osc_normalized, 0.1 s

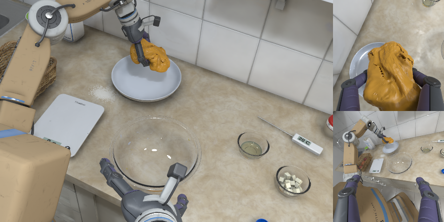R 277 3 383, 15 80 -58, 79 -45 -42, 126, tips 0 -74 146, 0 74 147. L 464 581 147, 37 -16 -92, -39 -92 1, 28, tips 0 25 131, 0 -20 132. Camera 172 -327 946, 25 63 -74, 95 -31 6

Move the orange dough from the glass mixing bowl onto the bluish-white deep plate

[0.000, 0.000, 0.000, 0.000, 0.000, 0.000, -1.00, 0.000, 0.000, 0.000, 0.000, 0.000, 0.000, 0.015, 0.082, -0.083, -0.003, -0.001, 0.085, 0.78, 0.000, 0.000, 0.000, 0.000, 0.000, 0.000]
